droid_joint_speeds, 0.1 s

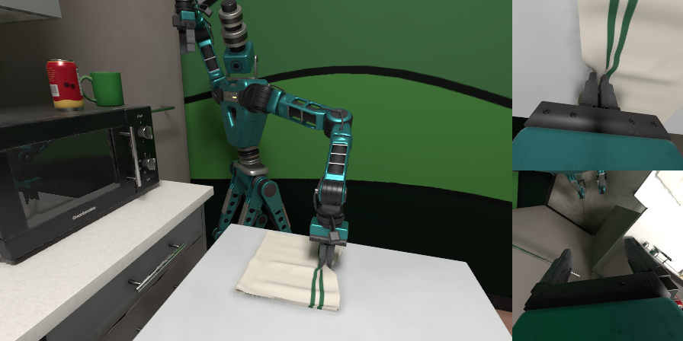R joints 161 1 -110 67 -19 107 -116, 281 34 1362, 0 0 -100, 0 100 0, 94. L joints 112 120 -135 73 -93 62 2, 101 687 772, 0 0 -100, 71 -71 0, 9. Torso joints 214. Camera 573 1191 1259, -43 -85 -31, -89 45 0

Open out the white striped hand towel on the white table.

[0.00, 0.01, 0.00, 0.01, 0.00, 0.00, 0.00, 0.00, -0.05, 0.04, 0.04, -0.28, 0.00, -0.13, -0.30, 0.95, 0.000]
